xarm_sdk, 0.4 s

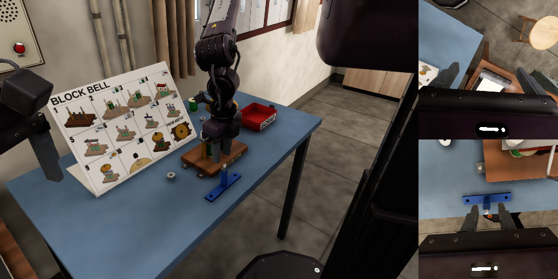R 324 -10 932, 0 0 -100, -40 -92 0, 37. L 450 442 1157, 0 0 -100, 0 100 0, 110. Base. Camera 180 572 1382, 25 -79 -56, -96 -29 0
right.set_servo_cartesian([324.2, -10.1, 931.7, 179.8, -0.2, -23.6])
right.set_gripper_position(283)
left.set_servo_cartesian([450.2, 441.9, 1157.4, -179.8, -0.1, -180.0])
left.set_gripper_position(850)
base.move(0.0, 0.0, 0.0)

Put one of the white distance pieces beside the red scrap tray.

right.set_servo_cartesian([384.4, -69.0, 974.8, 179.8, -0.1, -23.6])
left.set_servo_cartesian([450.5, 440.9, 1157.7, -180.0, -0.1, -180.0])
